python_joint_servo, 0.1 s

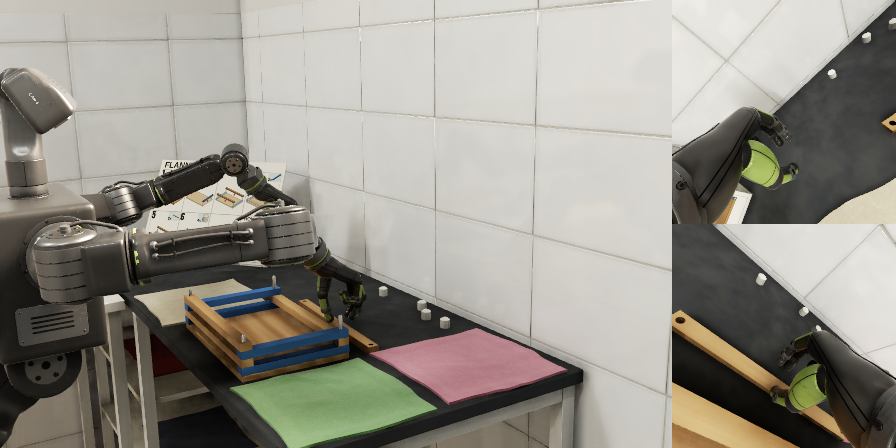R joints 94 18 -103 83 -121 66 -104, 593 -29 27, 0 0 -100, 100 0 0, 31, tips 15 25 124, 24 70 125, 6 71 126, -10 40 66, -22 40 59. L joints 77 47 -58 81 64 -76 21, 619 288 129, 0 0 -100, -99 14 0, 32, tips 15 -23 124, 23 -70 125, 6 -70 125, -10 -40 66, -21 -39 60. Torso joints 306. Base. Camera -142 -1356 549, 47 86 -21, 87 -49 -3
right.servo_j([1.641, 0.308, -1.803, 1.456, -2.115, 1.145, -1.811])
right.gripper.move(0.031)
right.move_thumb(0.015, 0.025, 0.124)
right.move_index(0.024, 0.070, 0.125)
right.move_middle(0.006, 0.071, 0.126)
right.move_ring(-0.010, 0.040, 0.066)
right.move_little(-0.022, 0.040, 0.059)
left.servo_j([1.352, 0.812, -1.010, 1.418, 1.117, -1.329, 0.365])
left.gripper.move(0.032)
left.move_thumb(0.015, -0.023, 0.124)
left.move_index(0.023, -0.070, 0.125)
left.move_middle(0.006, -0.070, 0.125)
left.move_ring(-0.010, -0.040, 0.066)
left.move_little(-0.021, -0.039, 0.060)
torso.move(0.306)
base.move(0.000, 0.000, 0.000)

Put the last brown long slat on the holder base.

right.servo_j([1.644, 0.310, -1.802, 1.460, -2.116, 1.148, -1.810])
right.gripper.move(0.026)
right.move_thumb(0.015, 0.029, 0.123)
right.move_little(-0.021, 0.040, 0.060)
left.servo_j([1.352, 0.812, -1.010, 1.417, 1.117, -1.329, 0.365])
left.gripper.move(0.033)
